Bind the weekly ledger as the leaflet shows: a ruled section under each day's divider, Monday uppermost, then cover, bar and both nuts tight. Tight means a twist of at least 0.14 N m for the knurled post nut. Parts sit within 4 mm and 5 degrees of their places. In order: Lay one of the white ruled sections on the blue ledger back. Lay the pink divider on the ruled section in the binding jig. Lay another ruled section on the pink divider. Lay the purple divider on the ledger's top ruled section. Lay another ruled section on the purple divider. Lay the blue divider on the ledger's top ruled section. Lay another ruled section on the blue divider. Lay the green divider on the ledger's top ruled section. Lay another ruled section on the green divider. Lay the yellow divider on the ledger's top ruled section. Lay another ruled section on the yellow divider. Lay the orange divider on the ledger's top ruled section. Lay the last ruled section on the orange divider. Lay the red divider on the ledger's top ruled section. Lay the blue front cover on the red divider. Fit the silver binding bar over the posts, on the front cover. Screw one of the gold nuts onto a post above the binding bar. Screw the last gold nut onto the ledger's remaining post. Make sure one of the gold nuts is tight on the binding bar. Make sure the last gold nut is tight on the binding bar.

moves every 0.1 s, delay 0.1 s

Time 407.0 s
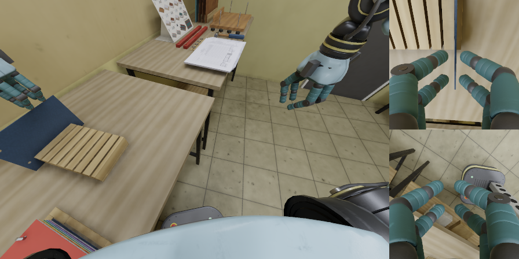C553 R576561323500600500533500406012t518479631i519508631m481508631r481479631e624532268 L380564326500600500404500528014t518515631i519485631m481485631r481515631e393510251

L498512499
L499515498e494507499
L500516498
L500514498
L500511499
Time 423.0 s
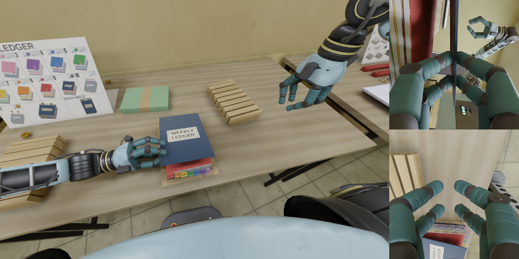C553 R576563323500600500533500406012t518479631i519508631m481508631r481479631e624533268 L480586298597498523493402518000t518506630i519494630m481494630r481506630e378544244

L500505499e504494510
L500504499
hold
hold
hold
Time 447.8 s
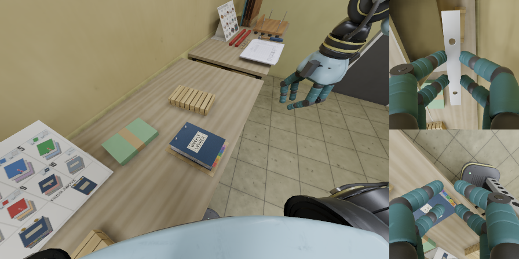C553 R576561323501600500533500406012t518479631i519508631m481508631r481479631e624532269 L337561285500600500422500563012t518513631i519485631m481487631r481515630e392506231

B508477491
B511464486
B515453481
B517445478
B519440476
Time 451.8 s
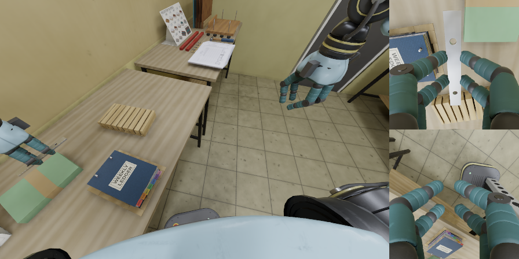C553 R576562323500600500533500406012t518479631i519508631m481508631r481479631e624532268 L389593296499600499411500546012t518513631i519486630m481487631r481515630e392504228

L553543508501495499500e495510531
L546546506501495499500e494514534
L540546505501496499500
L531544504501496499500t500483493i500524488m500525487e497516535
L522540503e496517531
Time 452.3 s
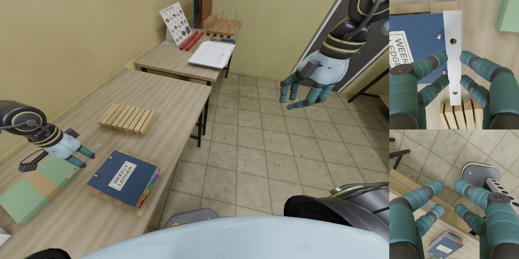C553 R576561323500600500533500406012t518479631i519508631m481508631r481479631e624532268 L407611299499600500409500541012t518513631i519486630m481487631r481515630e391508242

L513531502e493518520
L506522501
hold
L500505499
hold
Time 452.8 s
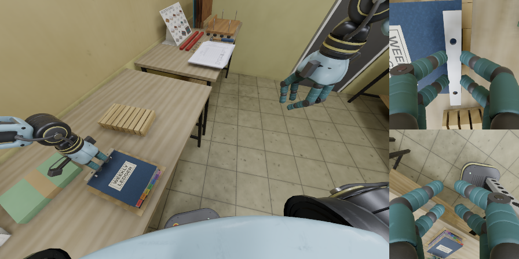C553 R576562323500600500533500406012t518479631i519508631m481508631r481479631e624532268 L411620299500600500408500540012t518513631i519486630m481487631r481515630e389513248

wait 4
L499500499
L498500499
hold
hold
hold
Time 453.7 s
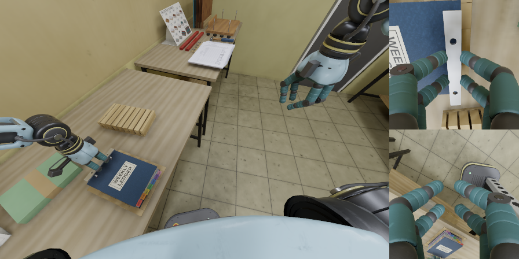C553 R576562323500600500533500406012t518479631i519508631m481508631r481479631e624532268 L410620299500600500408500539012t518513631i519486630m481487631r481515630e389513247

hold
L501500498
L502501498
L503503497
L504504496
L504504496
hold
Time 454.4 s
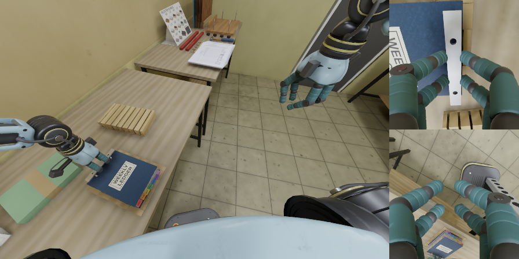C553 R576562323500600500533500406012t518479631i519508631m481508631r481479631e624532268 L411621299500600500408500539012t518513631i519486630m481487631r481515630e389513248

L502502498
hold
hold
hold
hold
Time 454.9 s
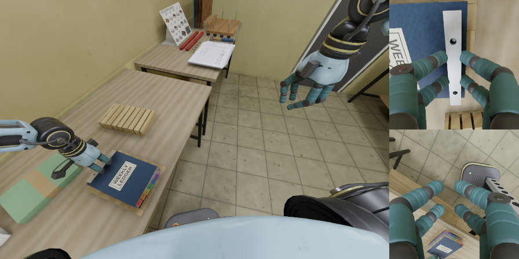C553 R576562323500600500533500406012t518479631i519508631m481508631r481479631e624532268 L412622298500600500408500539012t518513631i519486630m481487631r481515630e390513249

L499499499500499500500
hold
L498500499
hold
L499502499
L499502499
hold
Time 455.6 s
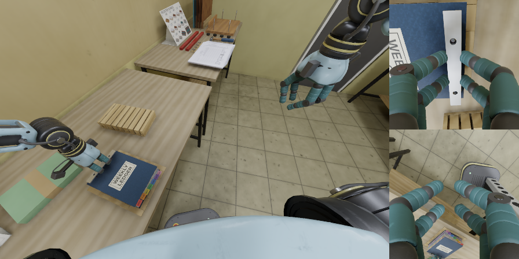C553 R576562323500600500533500406012t518479631i519508631m481508631r481479631e624532268 L412622298500600500408500539012t518513631i519486630m481487631r481515630e390514249

hold
L500500499
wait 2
L500500499
L500501499
L500502499
L500503499
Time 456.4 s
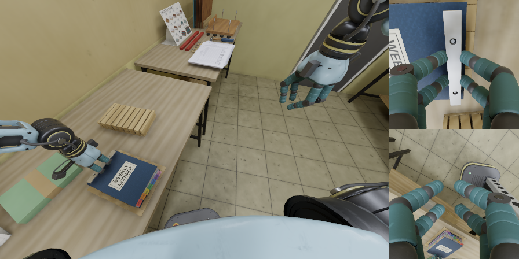C553 R576562323500600500533500406012t518479631i519508631m481508631r481479631e624532268 L411623299500600500408500539012t518513631i519486630m481487631r481515630e390514249

L500503499
L500503498
hold
hold
Lt500483492i501523489
hold
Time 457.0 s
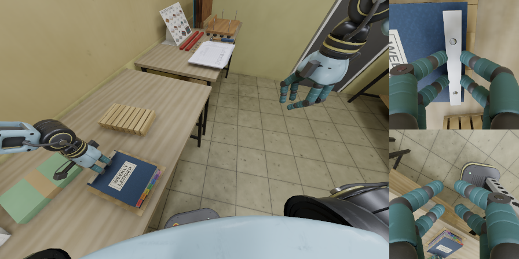C553 R576562323500600500533500406012t518479631i519508631m481508631r481479631e624532268 L411624298500600500408500539012t518513631i519486630m481487631r481515630e390514250

hold
hold
Lt500492497i500512496m500513495r500487495
L501499499t500501500i500501500m500501500r500501500
Lt500502500i500498500m500498500r500502500
Lt500504500i500496500m500496500r500504500
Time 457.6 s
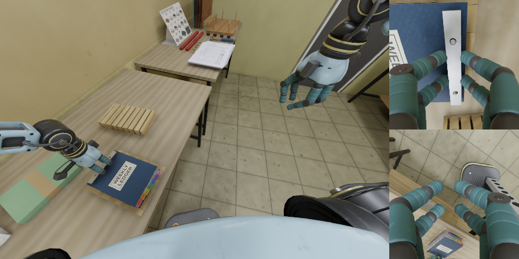C553 R576562323500600500533500406012t518479631i519508631m481508631r481479631e624532268 L412624298500600500408500539016t518515631i519484631m481486631r481517631e390514250

Lt500508500i500492500m500491500r500507500
Lt500508500i500492500m500491500r500507500
Lt500505500i500496500m500494500r500503500
Lm500498500
L499498499
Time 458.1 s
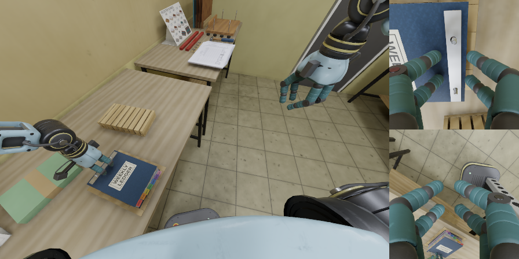C553 R576562323500600500533500406012t518479631i519508631m481508631r481479631e624532268 L412624298500600500408500539031t518523631i519476631m481477631r481523631e390514250

L499494499
L500486499
L500476498
L498466495e497492474
L494458489
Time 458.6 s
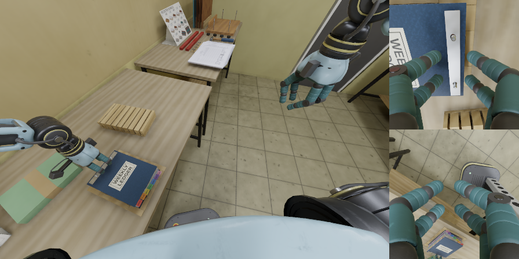C553 R576562323500600500533500406012t518479631i519508631m481508631r481479631e624532268 L411617298500600500408500539031t518523631i519476631m481477631r481523631e389512245

L492457485
L491462484
L493473488
L496485492
hold
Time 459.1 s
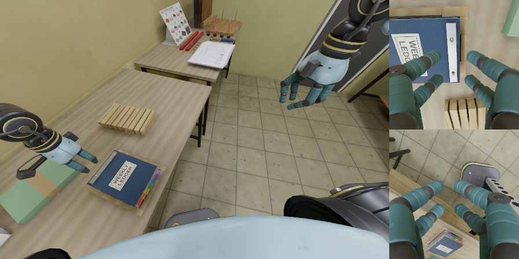C553 R576561323500600500533500406012t518479631i519508631m481508631r481479631e624532269 L409604294500600501408500539031t518523631i519476631m481477631r481523631e388509232

L499498498
hold
hold
hold
Lt500506502i500494502m500494502r500506502
Lt500520503i500481503m500480503r500520503
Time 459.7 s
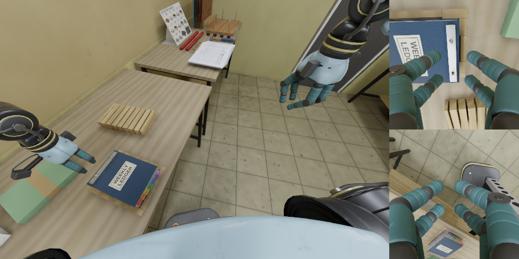C553 R576561323500600500533500406012t518479631i519508631m481508631r481479631e624532268 L408603293500600500408500539033t518525632i519475631m481476632r481524631e388509231

Lt500531502i500468502m500466502r500534502
Lt500532498i500466498m500465498r500536498
Lt500523497i500474497m500474497r500526497
Lm500486497
Lm500494498
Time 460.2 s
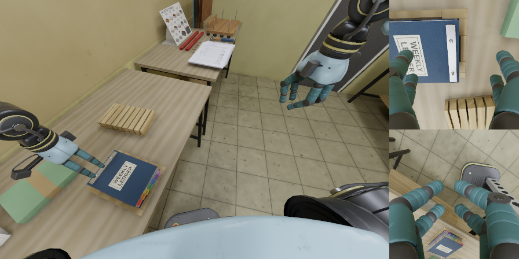C553 R576561323500600500533500406012t518479631i519508631m481508631r481479631e624532268 L408603293500600500408500539112t518564632i519436632m481436632r481564632e388509231

Lt500502499
B500500501
B500502507
B499505520
B498508535
B497511549
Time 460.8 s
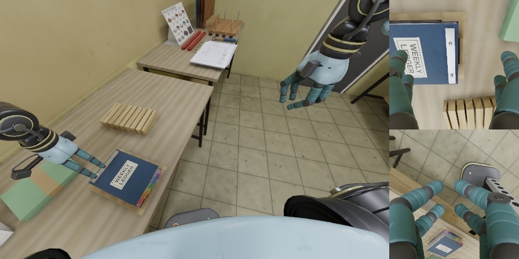C553 R576562323500600500533500406012t518479631i519508631m481508631r481479631e622532270 L408603293500600500408500539112t518566631i519434631m481434631r481566631e387509229

B497514560
B497516569
B496517575
B495518578
B495518577
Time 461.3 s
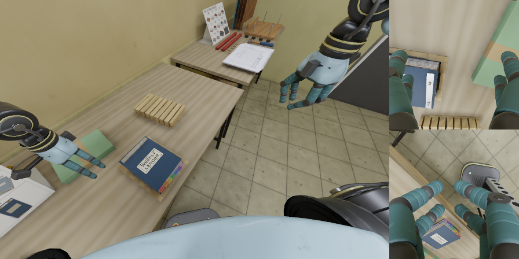C553 R576561323500600500533500406012t518479631i519508631m481508631r481479631e621532271 L408604293500600500408500539112t518566631i519434631m481434631r481566631e387509227

B496517574
B497515567
B497513558
B498511546
B498508532
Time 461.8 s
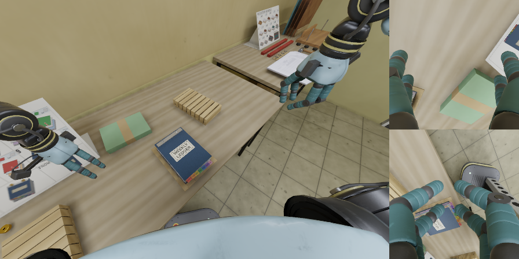C553 R576561323501600500533500406012t518479631i519508631m481508631r481479631e623532270 L409604293500600500408500539112t518566631i519434631m481434631r481566631e388509229

B499504517
hold
hold
hold
hold
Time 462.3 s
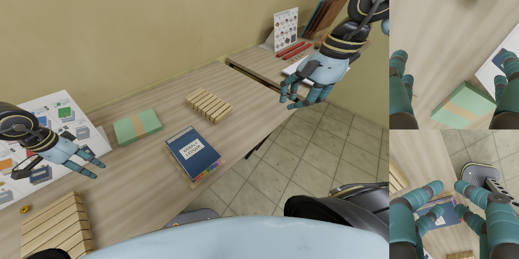C553 R576561323500600500533500406012t518479631i519508631m481508631r481479631e623532268 L408603293500600500408500539112t518566631i519434631m481434631r481566631e388509232

hold
L498500498t500499500i500501500m500501500r500499500
L495500496500497500500t500488500i500512500m500512500r500488500
L490500494500494500500t500488500
L480501489500489500500t500489499i500510499m500511499r500490499
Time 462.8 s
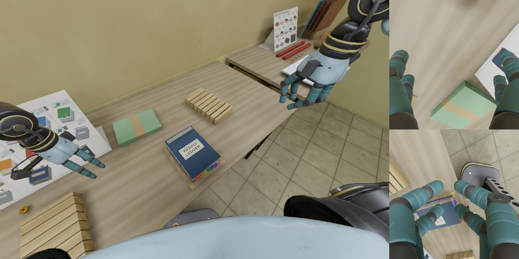C553 R576561323500600500533500406012t518479631i519508631m481508631r481479631e624532268 L408604293500600500407500537103t518559631i519440632m481440632r481560632e388509230

L470502483500484500500t500489499i500510499m500510499r500490499
L463503479500480500500t500488500i500511500m500511500r500489500
L459503476500477500500t500487500i500512500m500512500r500488500
L458503475500476501500t500487500i500512500m500512500r500488500
L457503475500476501500t500488500i500511500m500512500r500489500
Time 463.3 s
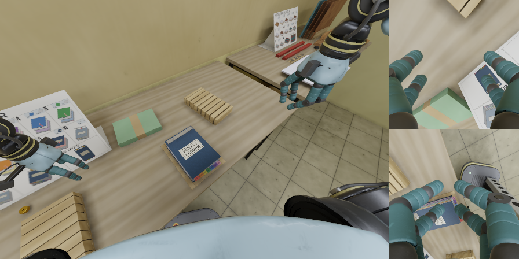C553 R576561323500600500533500406012t518479631i519508631m481508631r481479631e624532268 L396605287501600501401501515068t518540631i519456631m481457631r481544631e389509222

L457503475500476501500t500495500i500512500m500512500r500488500
L457503475499476501500t500496500i500505500m500505500r500495500
L456502475499476501500i500505500m500505500r500495500
L455502475499475501500t500496500i500504499m500504499r500496499
L455502475499476501500t500491499i500513498m500513498r500487498
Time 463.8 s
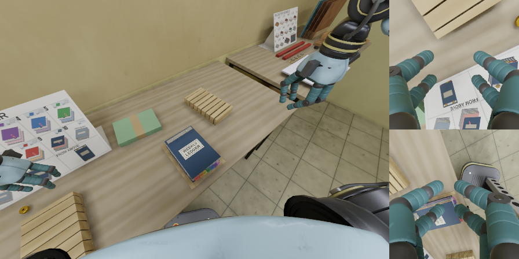C553 R576561323500600500533500406012t518479631i519508631m481508631r481479631e624532268 L379606277501600501402501482047t518531631i519468631m481468631r481532631e391508216

L456503475500477501500t500497500i500505499m500505499r500495499
L458509477500479501500t500502501i500498501m500498501r500502501
L460515479500481501500t500505501i500495501r500505501
L463523482500484500500
L464527484500487501500m500498500
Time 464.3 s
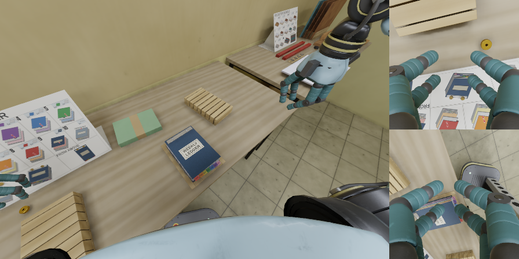C553 R576561323500600500533500406012t518479631i519508631m481508631r481479631e624532269 L362609269500600501412501453042t518529631i519471631m481472631r481529631e389510214

L466530485499489501500
L468529486499490501500
L474524489500492501500
L482518491500494501500
L490510494
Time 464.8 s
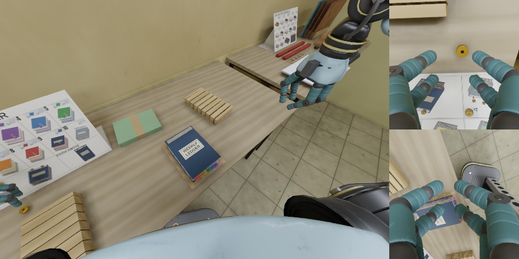C553 R576561323500600500533500406012t518479631i519508631m481508631r481479631e624532268 L349620264501600500419501441044t518530631i519470631m481470631r481530631e384518216

hold
hold
hold
hold
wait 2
L501499500
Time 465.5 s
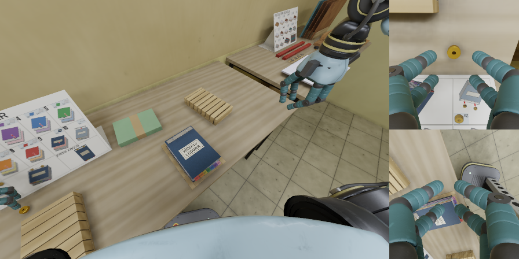C553 R576561323500600500533500406012t518479631i519508631m481508631r481479631e624532269 L347622263500600500421500439044t518530631i519470631m481470631r481530631e383519217

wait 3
L500502500500499500500t500499500i500501500m500501500r500499500
L499506502500497500500t500495499i500507499m500507499r500493499
L497512504500495500500t500499500i500501500m500501500r500499500
L494517506500492500500t500499500
L493521506500491500500t500501500m500498500
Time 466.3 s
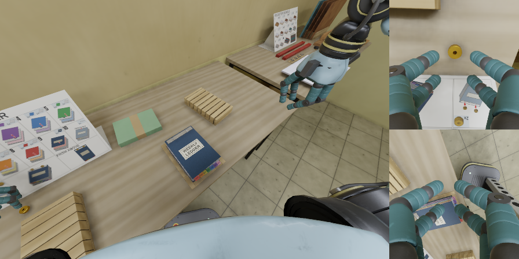C553 R576561323500600500533500406012t518479631i519508631m481508631r481479631e624532269 L346625264500600500423500436039t518528631i519473631m481473631r481527631e382522218

L493523507501491500500i500499500m500499500r500501500
L495523505501493500500
L496521504501495501500
L498518501500497501500
L500514500
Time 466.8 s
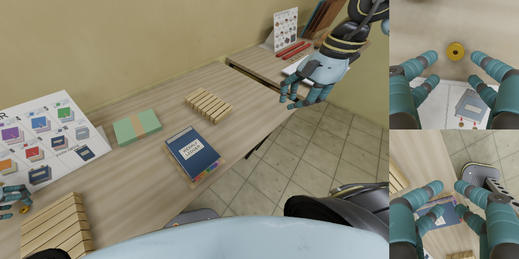C553 R576561323500600500533500406012t518479631i519508631m481508631r481479631e624532268 L344634267500600500430500429040t518528631i519472631m481472631r481528631e379529221

L501510499
L501507499
hold
hold
hold
